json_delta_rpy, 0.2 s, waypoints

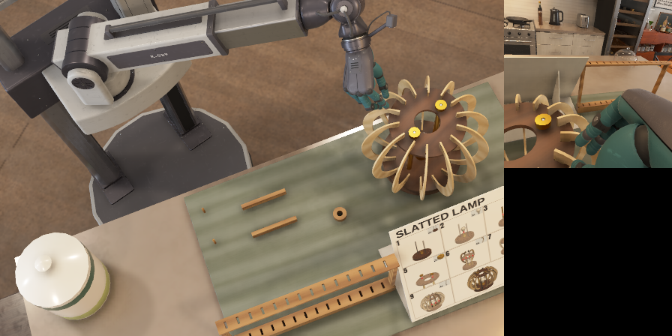R 601 479 1198, 43 26 -87, 60 -80 6, 13, tips 15 33 122, 24 61 123, 6 62 123, -9 31 78, -18 32 70. Base. Camera 1195 -48 2714, -39 12 -91, 57 81 -14

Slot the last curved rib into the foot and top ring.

{"arm": {"position": {"x": -13.6, "y": 11.7, "z": 24.8}, "thumb": {"thumb_x": 0.2, "thumb_y": 0.1, "thumb_z": 0.0}, "index": {"index_x": -0.1, "index_y": -0.2, "index_z": 0.1}, "middle": {"middle_x": 0.0, "middle_y": 0.1, "middle_z": 0.0}, "ring": {"ring_x": 0.0, "ring_y": -0.1, "ring_z": -0.6}, "little": {"little_x": 0.0, "little_y": 0.7, "little_z": 0.2}}, "base": {"forward": 0.0, "left": -0.1, "turn_left": 0.0}}
